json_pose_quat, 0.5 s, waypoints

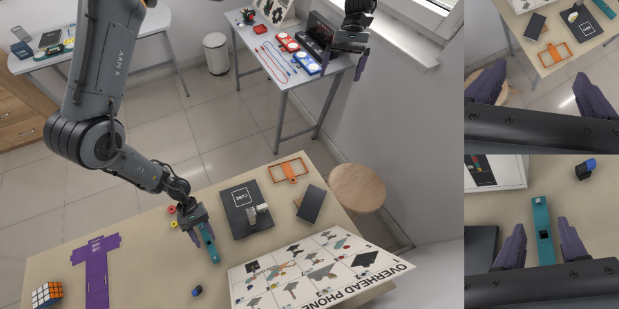R 203 -550 62, 61 -38 -69, -53 -85 0, 45. L 373 82 334, 15 -71 -69, -98 -21 0, 94. Base. Camera 407 -561 818, -34 39 -86, 85 51 -10
{"right": {"position": [0.203, -0.550, 0.062], "rotation": [0.107, 0.885, -0.253, 0.376], "gripper": 0.045}, "left": {"position": [0.373, 0.082, 0.334], "rotation": [0.248, 0.713, -0.579, 0.308], "gripper": 0.094}, "base": [0.000, 0.000, 0.000]}

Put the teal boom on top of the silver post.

{"right": {"position": [0.211, -0.552, 0.030]}, "left": {"position": [0.374, 0.082, 0.334]}}
